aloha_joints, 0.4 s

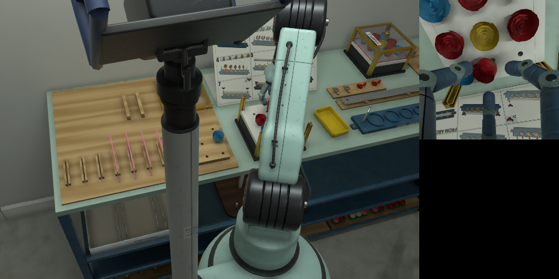R joints 29 32 95 5 46 -77, 446 -261 135, 0 0 -100, 72 70 -1, 48, tips 0 -32 146, 28 16 147, -28 16 147. Torso joints 272. Base. Camera -389 317 1030, 60 -26 -75, -32 -94 7
[0.513, 0.566, 1.656, 0.090, 0.801, -1.341, 0.34, 0.000, -0.032, 0.146, 0.028, 0.016, 0.147, -0.028, 0.016, 0.147, 0.272, 0.000, 0.000, 0.000]

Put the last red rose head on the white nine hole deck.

[0.511, 0.571, 1.660, 0.090, 0.789, -1.340, 0.34, 0.000, -0.032, 0.146, 0.027, 0.016, 0.147, -0.027, 0.016, 0.147, 0.272, 0.000, 0.000, 0.000]
